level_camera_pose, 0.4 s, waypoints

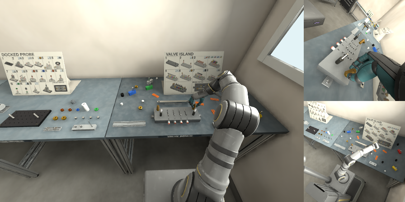R 261 490 466, 1 100 0, -100 1 7, 11, tips 12 26 104, 18 50 105, 3 50 105. Base. Camera 552, 0 69 72, 100 0 0
R565623367501600500400501507011t500500500i500500500m500500500 B500500500

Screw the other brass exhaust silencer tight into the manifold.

R565623366500600500457500590000t502509497i499495498m500498499
